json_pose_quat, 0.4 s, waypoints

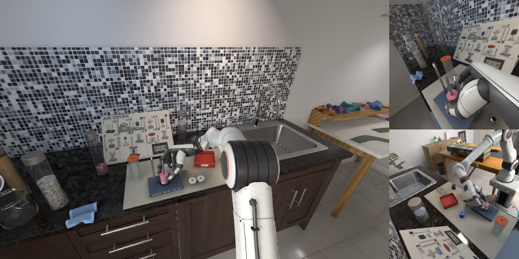R 638 140 74, -41 59 -70, 82 57 1, 28, tips 21 33 176, 21 101 178, 9 61 105, -14 57 93, -30 55 84. Camera 31 135 618, 86 -20 -46, -23 -97 0
{"arm": {"position": [0.638, 0.140, 0.074], "rotation": [0.344, -0.425, -0.817, -0.182], "gripper": 0.028, "thumb": [0.021, 0.033, 0.176], "index": [0.021, 0.101, 0.178], "middle": [0.009, 0.061, 0.105], "ring": [-0.014, 0.057, 0.093], "little": [-0.030, 0.055, 0.084]}}

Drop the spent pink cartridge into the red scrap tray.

{"arm": {"position": [0.638, 0.139, 0.070], "index": [0.022, 0.100, 0.178], "middle": [0.008, 0.062, 0.104], "little": [-0.030, 0.056, 0.083]}}
